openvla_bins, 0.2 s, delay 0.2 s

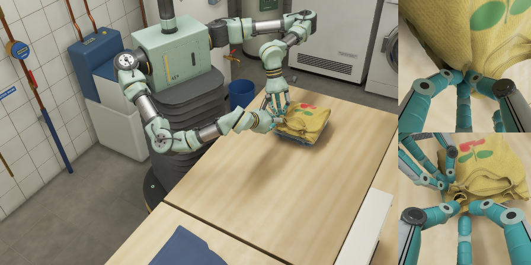R 284 -44 1496, 65 -1 76, 40 85 -33, 13, tips 0 -15 147, 13 7 147, -13 7 147. L 326 -77 1582, 21 94 28, 80 0 -60, 1, tips 0 8 148, 8 -6 148, -6 -5 149. Base. Camera 1900, -9 -75 -65

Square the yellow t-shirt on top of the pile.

128 128 128 128 128 128 24 128 128 128 128 128 128 128 128 128 127 126 126 128 128 128 30 128 143 132 142 120 133 112 119 133 128 128 128
